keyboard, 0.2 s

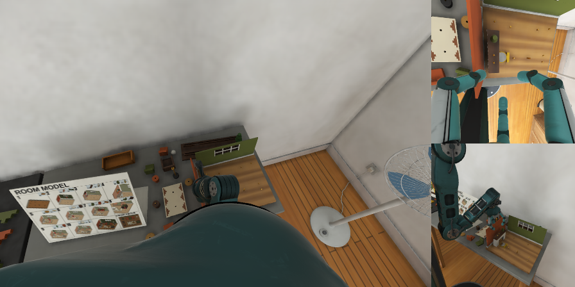R -7 700 233, 17 96 20, 97 -13 -21, 64, tips 0 -44 153, 33 19 153, -34 19 153. Base. Camera 922, 0 83 55, 100 0 0

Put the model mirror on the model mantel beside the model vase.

> d27 f33 w22 i2 e12 l2 x7 thumb 0 -3 0 index -3 -1 0 middle 2 -1 0
